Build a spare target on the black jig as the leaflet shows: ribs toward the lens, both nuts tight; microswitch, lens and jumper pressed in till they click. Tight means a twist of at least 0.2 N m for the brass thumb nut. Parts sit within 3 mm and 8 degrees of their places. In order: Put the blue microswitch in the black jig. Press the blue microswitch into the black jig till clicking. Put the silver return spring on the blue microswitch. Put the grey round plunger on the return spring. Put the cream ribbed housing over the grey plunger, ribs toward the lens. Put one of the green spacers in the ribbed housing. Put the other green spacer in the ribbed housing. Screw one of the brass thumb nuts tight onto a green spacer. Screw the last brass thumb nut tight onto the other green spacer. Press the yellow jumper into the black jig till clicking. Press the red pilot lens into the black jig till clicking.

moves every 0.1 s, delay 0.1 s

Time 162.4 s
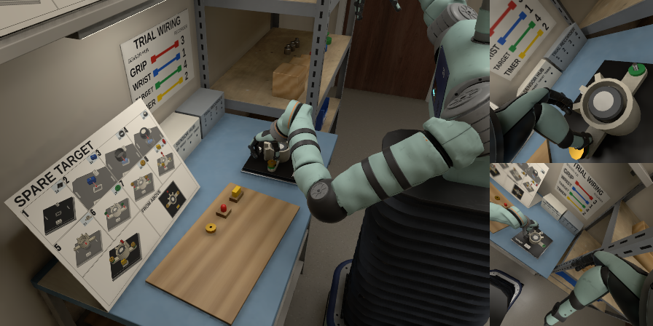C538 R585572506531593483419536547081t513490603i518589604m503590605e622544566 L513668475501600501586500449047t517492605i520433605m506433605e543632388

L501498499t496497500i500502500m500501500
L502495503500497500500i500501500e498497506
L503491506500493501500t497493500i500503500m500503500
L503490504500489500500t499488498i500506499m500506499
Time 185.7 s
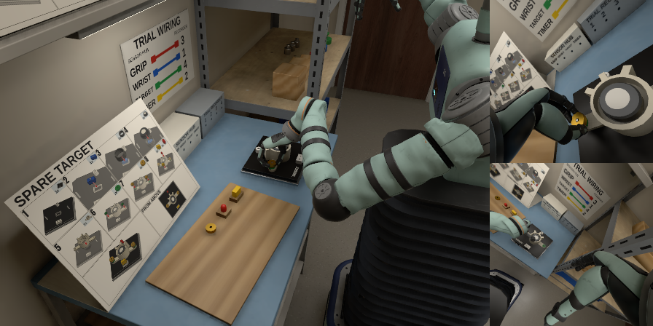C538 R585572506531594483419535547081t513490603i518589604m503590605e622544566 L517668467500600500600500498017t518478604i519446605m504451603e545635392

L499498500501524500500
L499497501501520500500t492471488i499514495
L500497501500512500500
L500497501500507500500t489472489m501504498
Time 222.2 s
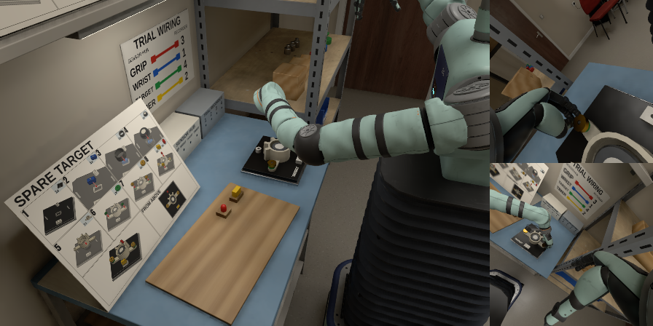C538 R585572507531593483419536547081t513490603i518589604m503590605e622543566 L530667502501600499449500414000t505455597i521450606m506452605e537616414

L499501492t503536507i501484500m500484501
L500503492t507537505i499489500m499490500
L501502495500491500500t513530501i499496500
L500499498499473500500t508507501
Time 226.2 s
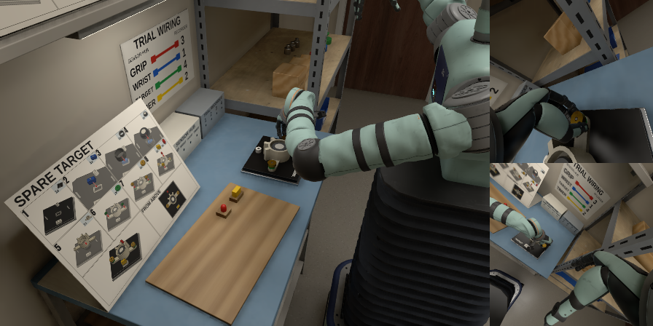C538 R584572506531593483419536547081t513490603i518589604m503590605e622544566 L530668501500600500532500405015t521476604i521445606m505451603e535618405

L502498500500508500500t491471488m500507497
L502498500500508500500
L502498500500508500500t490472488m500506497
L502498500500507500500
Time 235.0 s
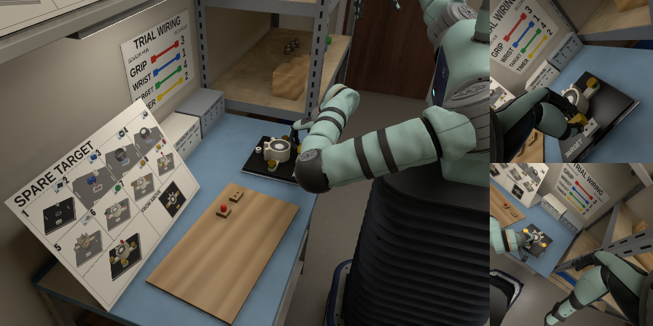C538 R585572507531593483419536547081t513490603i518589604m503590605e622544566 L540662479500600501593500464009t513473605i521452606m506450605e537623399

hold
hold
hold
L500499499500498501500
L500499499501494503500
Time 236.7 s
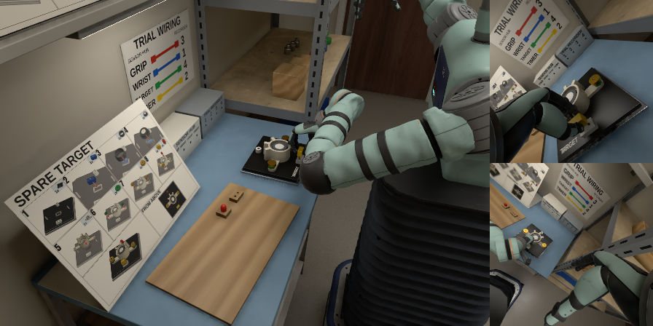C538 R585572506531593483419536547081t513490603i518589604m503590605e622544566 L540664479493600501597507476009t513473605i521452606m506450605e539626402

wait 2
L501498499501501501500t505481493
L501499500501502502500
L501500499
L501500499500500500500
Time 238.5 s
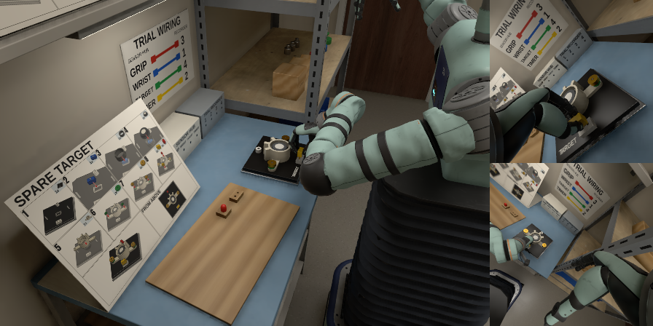C538 R585572506531593483419536547081t513490603i518589604m503590605e622544566 L540665479491600503596509473006t513470605i520453606m505451605e539626401

L500499498501506501500
L500500498501505501500
L501499499501504501500t501484494i498510496
L500499499501502501500
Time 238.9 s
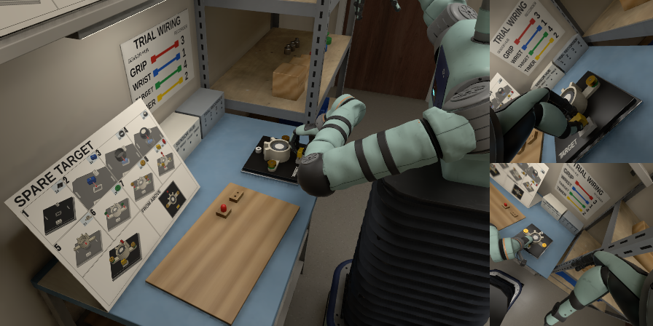C538 R585572506531593483419536547081t513490603i518589604m503590605e622544566 L540665479490599505593511466005t513470605i520453606m505452605e538624399

L500500499501499501500
L501500498501497501500
L500500498
L500501498
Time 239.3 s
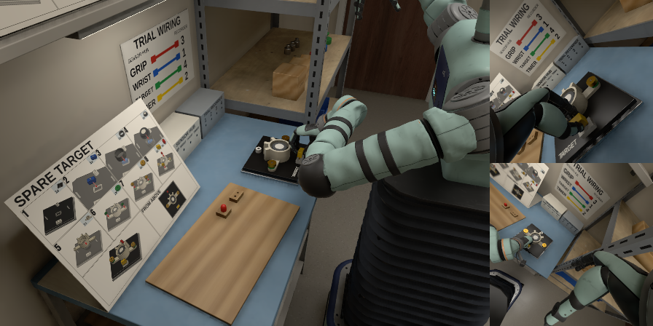C538 R585572507531593483419536547081t513490603i518589604m503590605e622544566 L540665479488599506594513468008t513472605i519452606m505451605e538625399

L500501499
L500501499
L500501498
L501501498
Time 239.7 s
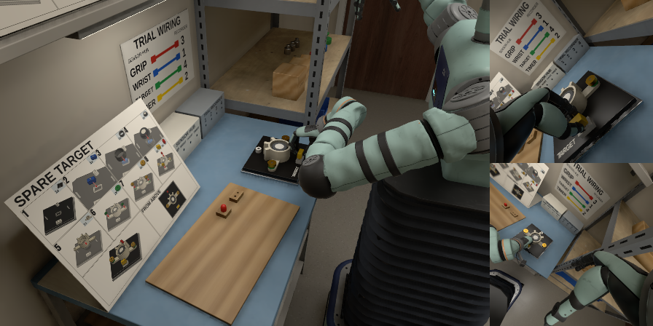C538 R585572506531593483419536547081t513490603i518589604m503590605e622544566 L540666479488599506594513468008t513473605i519452606m505451605e539625399

L501501499
L500501499
L500501499
L500501499
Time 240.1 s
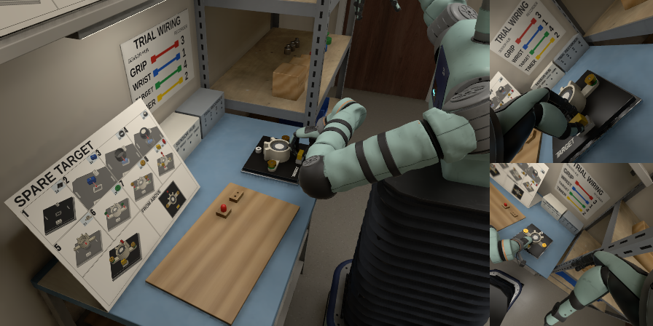C538 R585572506531593483419536547081t513490603i518589604m503590605e622544566 L540667479488599506594513468008t513472605i519452607m505451605e539625399

L501498499
hold
hold
hold
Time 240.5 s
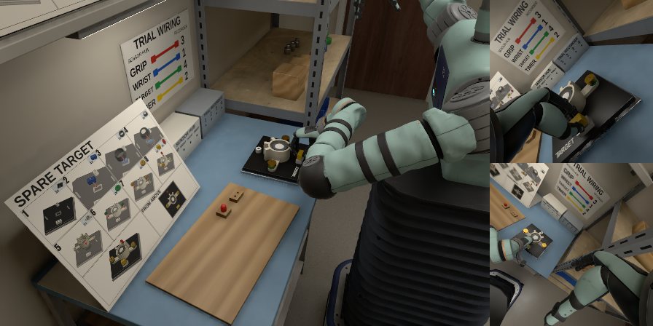C538 R585572506531593483419536547081t513490603i518589604m503590605e622544566 L540667479489599505594513468009t513472605i519452607m505451605e539626399

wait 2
L500498498t501490497i500506498m500504498
Lt501500500i500501500m500501500
Lt500501500i500499500m500499500
Lt499501500i499498500m500498500
Lt499502500i499498500m500498500
Lt499502500i499497500m500497500
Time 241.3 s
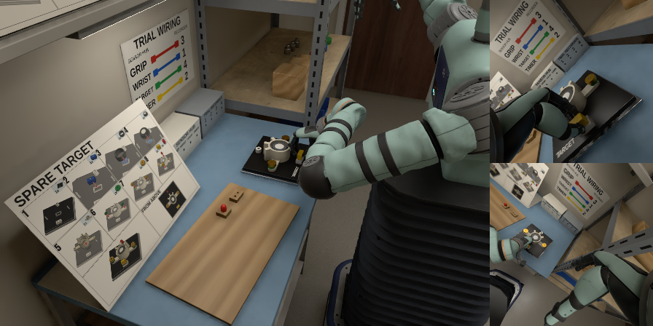C538 R585572506531593483419536547081t513490603i518589604m503590605e622544566 L540667479488599506594513468013t514475605i520450607m506449606e539626399

Lt499507499i499491499m500492500
Lt500507499i500491498
Lt500504500i501493499
Lt500501500
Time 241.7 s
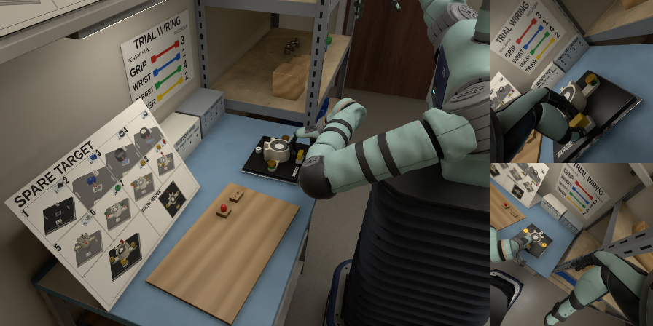C538 R585572506531593483419535547081t513490603i518589604m503590605e622544566 L540666479488599506594513468026t513481605i519441605m506443605e539625399

L500500500500501500500i501500500
Lm500498500
L500500499
L500498499
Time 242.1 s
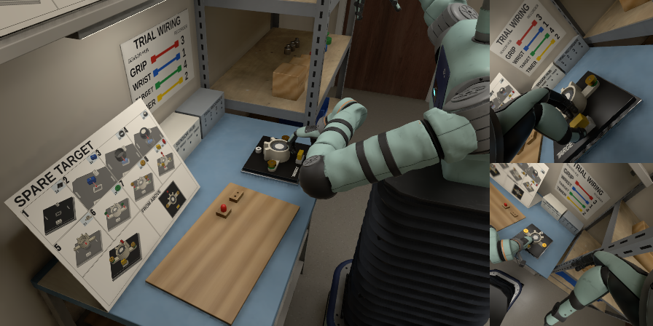C538 R585572506531593483419535547081t513490603i518589604m503590605e622544566 L540666479487599506593514467026t513481605i520441605m506442605e539625399

L500494499
L500488499
L496483495
L488480486500502499500
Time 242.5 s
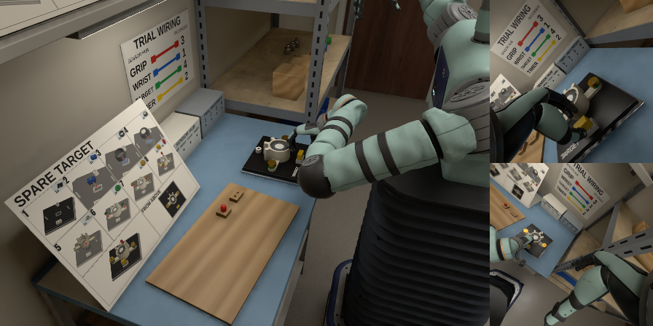C538 R585572507531593483419536547081t513490603i518589604m503590605e622544566 L539662478488599506593513467027t513481605i520441605m506441605e538624398

L479483477499504499500
L471488470499505498500e486475461
L467493467499505498500e490474456
L465496466499505498500
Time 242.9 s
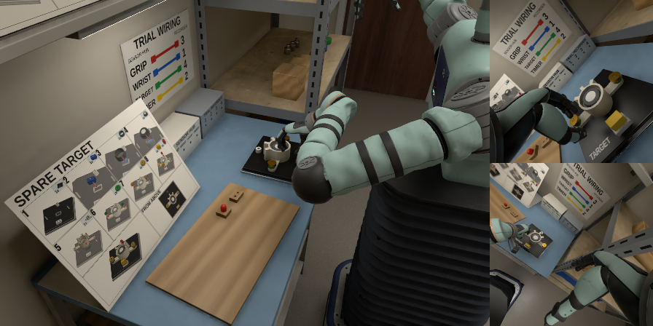C538 R585572506531593483419536547081t513490603i518589604m503590605e622544566 L529657468490599505592511461027t513481605i520441605m506441605e534617387

L465498466498505498500
L465499466498506498500
L465498466499506498500
L464497465499505498500
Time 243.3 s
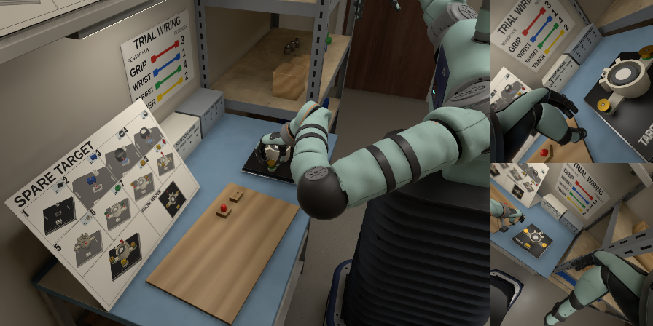C538 R585572506531593483419536547081t513490603i518589604m503590605e622544566 L512657451494600503588506452027t513481605i520441605m506441605e534606363

L464497465499505498500
L465499466499505498500
L466501467499505498500
L467501468499505498500
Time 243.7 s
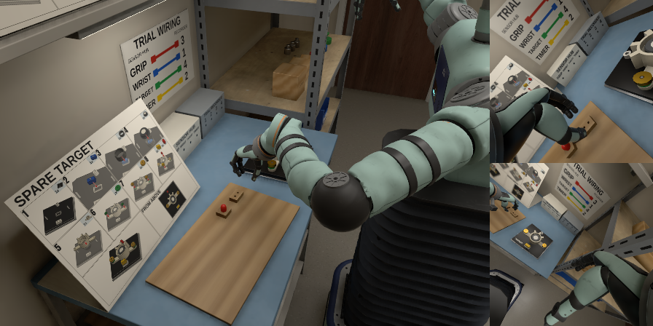C538 R585572506531593483419536547081t513490603i518589604m503590605e622544566 L496657436498600502584503446027t513481605i520441605m506441605e538599352

L470502471499505499500e503488490
L474504476499503499500
L482507483
L491511490
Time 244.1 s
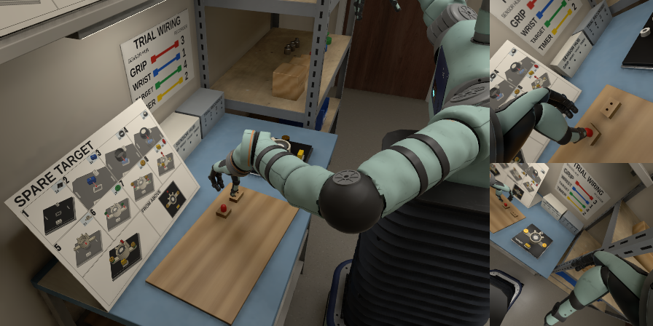C538 R585572506531593483419536547081t513490603i518589604m503590605e622544566 L486659426500600501581500442027t513481605i520441605m506441605e539595349

L498511496
hold
hold
hold
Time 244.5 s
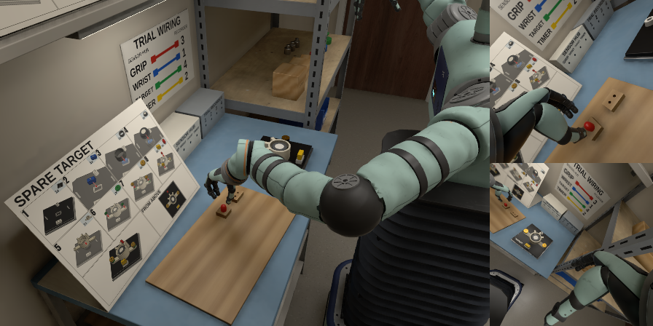C538 R585572506531593483419535547081t513490603i518589604m503590605e622544566 L484663424500600501581500442027t513481605i520441605m506441605e539597349

L501499500500501500500
L501500500
L502504500
L503510500
L503513500
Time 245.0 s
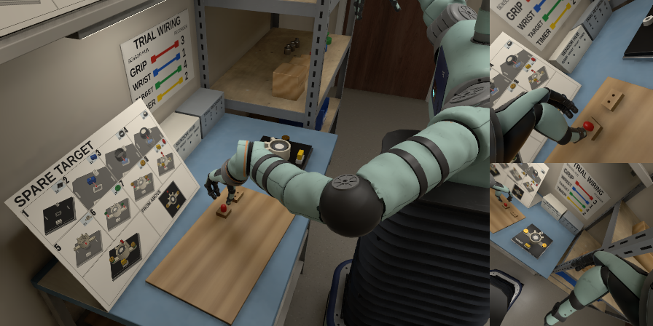C538 R585572506531593483419536547081t513490603i518589604m503590605e622544566 L484664424500600501581500441027t513481605i520441605m506441605e539598349

L502513500
L501512500
L501509500
L502504500
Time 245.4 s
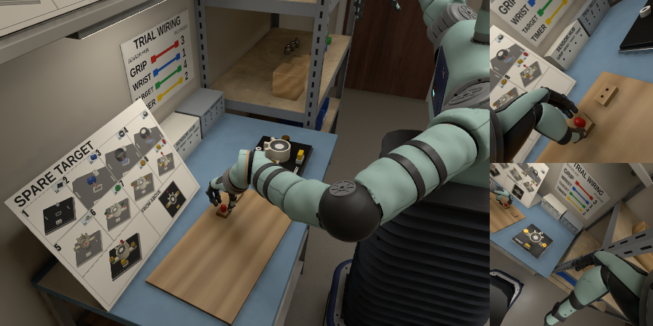C538 R585572506531593483419536547081t513490603i518589604m503590605e622544566 L485670424500600501581500441027t513481605i520441605m506441605e540601350

hold
hold
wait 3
L501498501
hold
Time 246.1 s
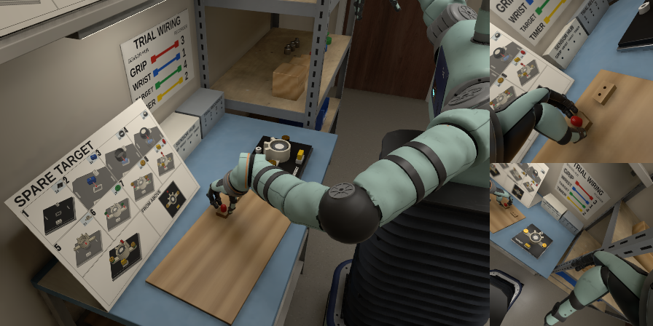C538 R585572506531593483419536547081t513490603i518589604m503590605e622544566 L485672424500600501581500441027t513481605i520441605m506441605e540602350

hold
hold
L500499500t500494500i500505500m500505500
hold
L500499500t500494500i500505500m500505500
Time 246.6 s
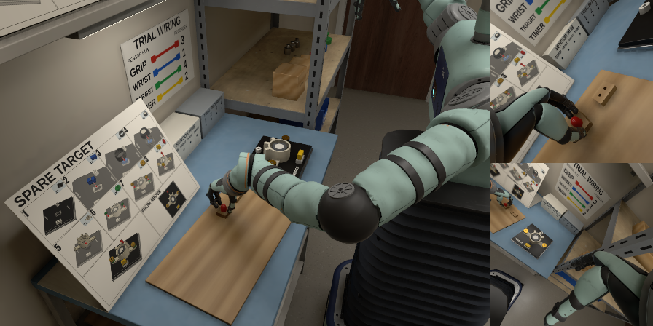C538 R585572506531593483419536547081t513490603i518589604m503590605e622544566 L485672424500600501581500441020t513477605i520444605m506444605e540602350

Lt500495500i500505500m500505500
Lt500495500i500505500m500505500
Lt500495500i500505500m500505500
L501495500t500500499i500505500m500505500
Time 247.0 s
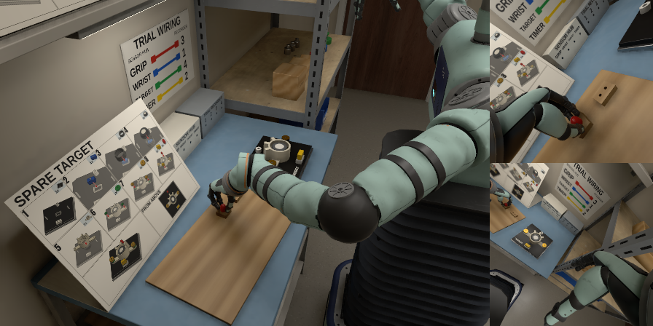C538 R585572506531593483419535547081t513490603i518589604m503590605e622544566 L485672424500600501581500441012t513474605i520449606m506448605e540602350

L501492500t500492498i499502499m500502499
L501489500t501486495i499505498m499505497
L501485502t502480493i498506497m499506496
L505480512500505500500m499507496
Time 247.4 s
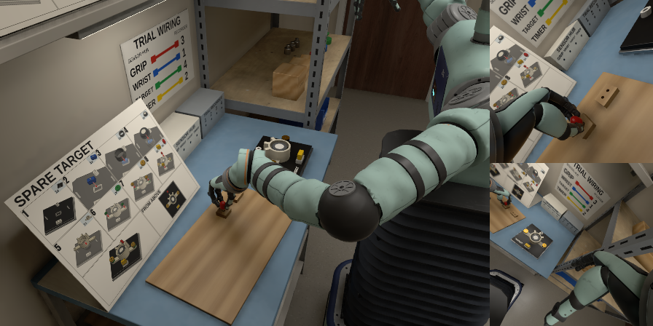C538 R584572506531593483419536547081t513490603i518589604m503590605e622544566 L485668424500600501581500441008t513471604i520450605m505449605e539600350

L510478524500510500500i498509497m500509496
L513481533500514500500t501486495i499508497m500508497
L515486537500517500500t501489497i499507498m500506498
L515491538500518500500
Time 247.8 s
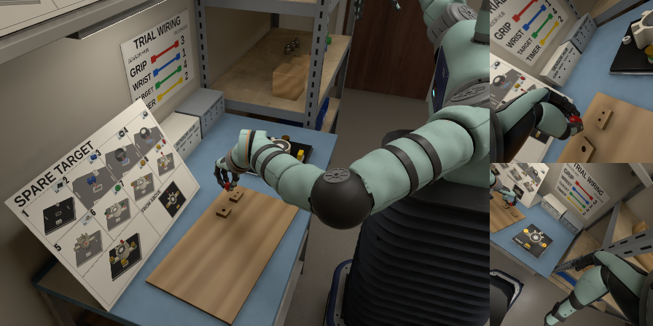C538 R585572506531593483419535547081t513490603i518589604m503590605e622544566 L489660438500600501567500426008t513471604i520450605m505449605e536598355

L515494538500518500500i499506498
L515495538500517500500
L515496537500517500500e490501529
L515497538500518500500e491501531
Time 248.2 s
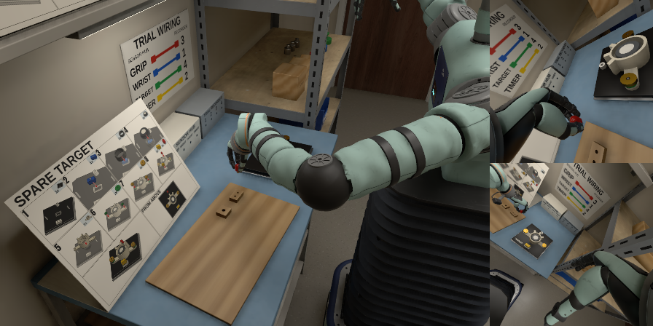C538 R585572506531593483419535547081t513490603i518589604m503590605e622544566 L495659454501600500545500411008t513471605i520451605m505449605e531598366

L516498540500518500500
L516498539501517500500
L515498537501517500500t501486495i499506498m500507497
L515500536500518500500t500488496m500506497
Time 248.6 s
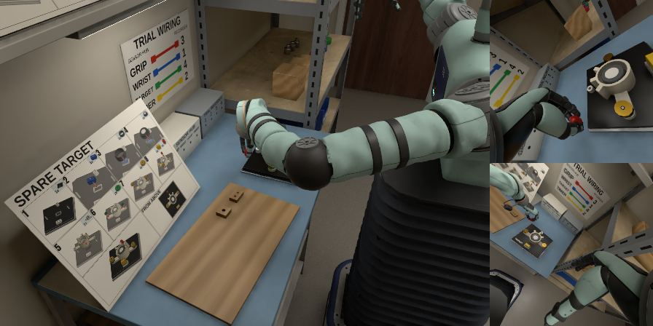C538 R585572506531593483419535547081t513490603i518589604m503590605e622544566 L501659469501600500523500403008t513471605i520451605m505449605e529600377

L516503536500517500500t500486495m500507497
L514506534501512500500t501485494i498507497m500508496
L511508530501508501500t501483494i498508497m500509496
L509509522500504501500
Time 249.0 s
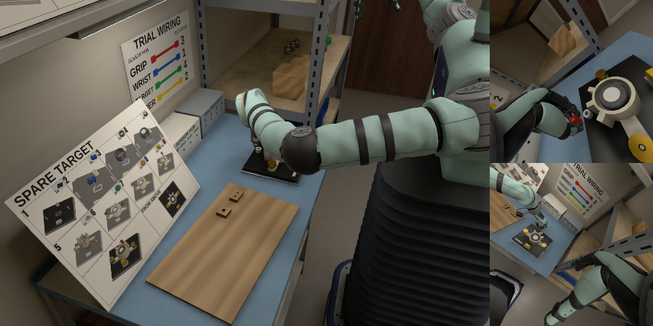C538 R585572506531593483419535547081t513490603i518589604m503590605e622544566 L506661485501600500501500400008t513471604i520451605m506449605e529604393

L507508514
L504503506
L502500501
hold
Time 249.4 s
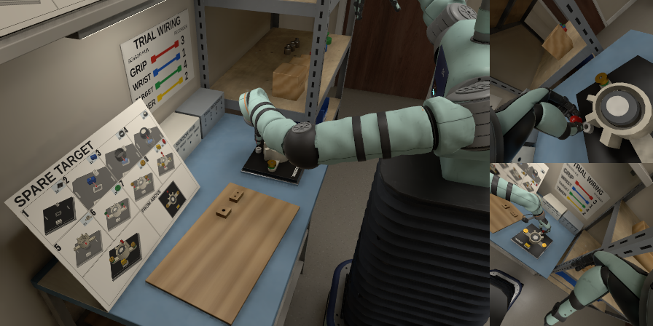C538 R585572506531593483419536547081t513490603i518589604m503590605e622544566 L509664491501600499499499400008t513471604i520451605m506449605e530607401

hold
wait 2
L501498498
hold
hold
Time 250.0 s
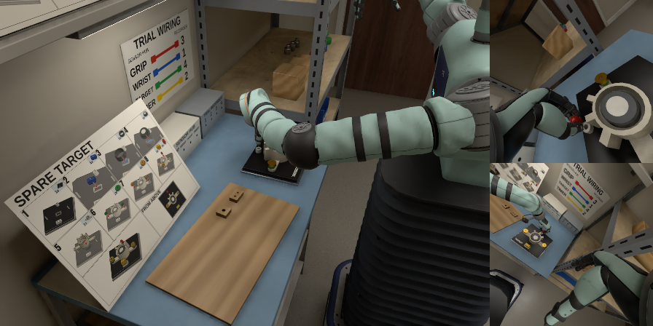C538 R585572506531593483419536547081t513490603i518589604m503590605e622544566 L509664491501600499499499400008t513471604i520451605m506449605e530607400

hold
L501499498
L501500497
L501501497
L501501496
hold
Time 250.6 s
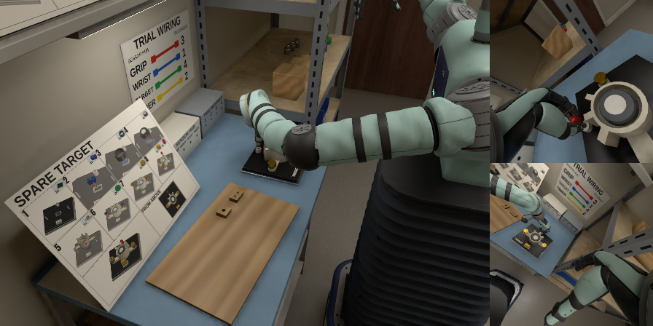C538 R585572506531593483419536547081t513490603i518589604m503590605e622544566 L509665490500600499499499400008t513471604i520451605m506449605e530607399

L501499498
L501499499
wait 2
L501498499501500500500
L501498498503500500500
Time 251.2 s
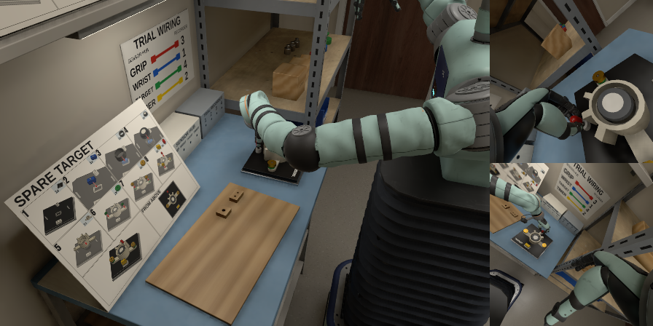C538 R585572506531593483419536547081t513490603i518589604m503590605e622544566 L509665490501600500499500400008t513471604i520451605m506449605e530607399

L501498498504500500500
L502499499503500500500
L502500499
L501501499
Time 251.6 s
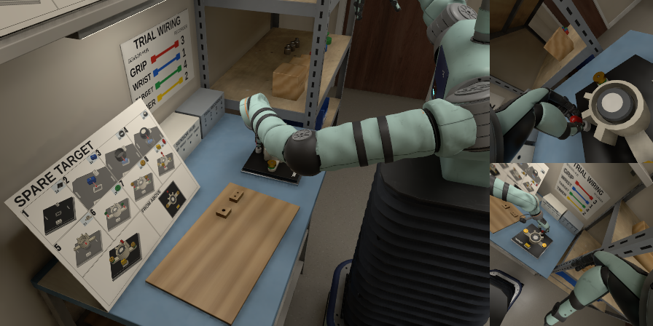C538 R585572506531593483419536547081t513490603i518589604m503590605e622544566 L509665489501600504499504400008t513471604i520451605m506449605e530609397

L500501499t502483494m499509496
L501502499
L501503499
L501502499
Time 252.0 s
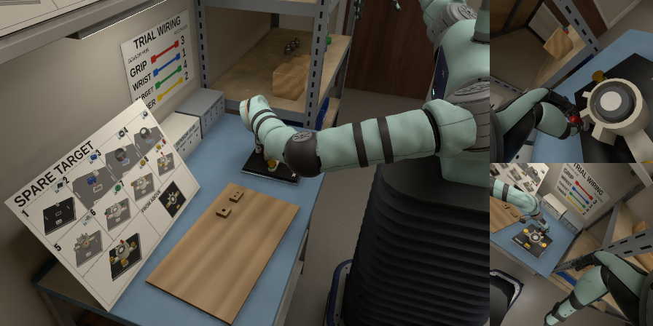C538 R585572506531593483419536547081t513490603i518589604m503590605e622544566 L509667489501600504499504400008t513471604i520451605m506449605e531610397

L501501499
hold
L501500499
hold
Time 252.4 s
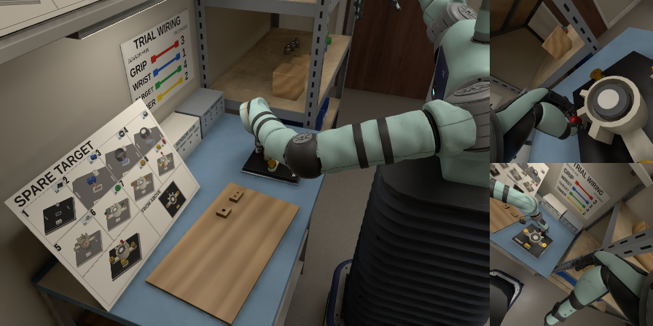C538 R585572506531593483419536547081t513490603i518589604m503590605e622544566 L509668489501600504499504400008t513471604i520451605m506449605e531610398

hold
L501499499
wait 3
L501500499
hold
L501501499
hold
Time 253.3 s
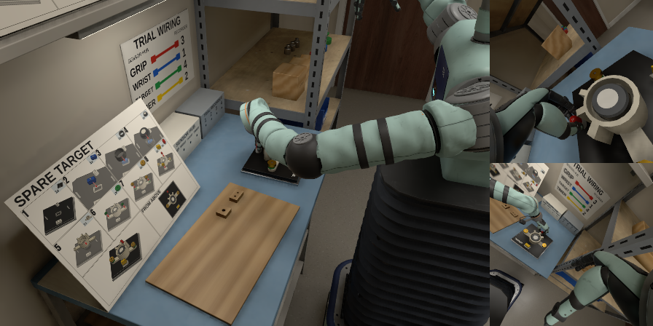C538 R585572506531593483419536547081t513490603i518589604m503590605e622544566 L509669489501600504499504400008t513471604i520451605m506449605e531611398

L502502499
L501503499
L501503499
L501504499
hold
